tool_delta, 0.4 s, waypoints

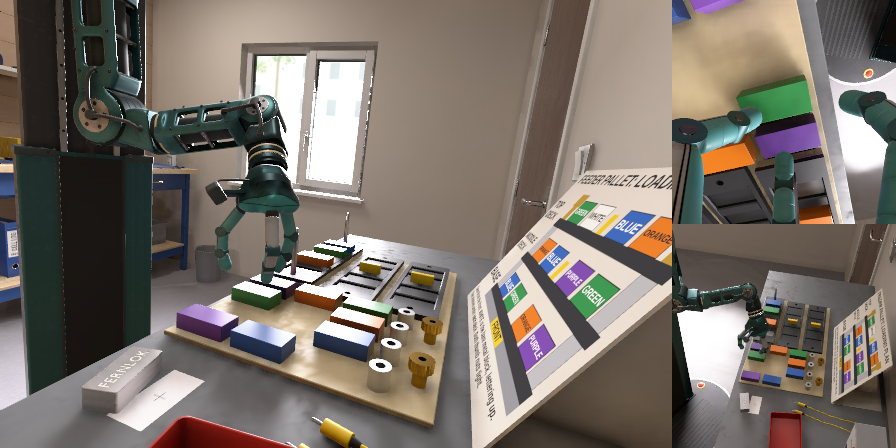R -99 176 533, 0 100 0, -38 0 93, 66, tips 0 -31 153, 53 30 153, -27 16 153. Base. Camera 235, 2 17 98, 99 -10 0

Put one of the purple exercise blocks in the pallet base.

R467509508501500528499i500500500m500500500 B500500500
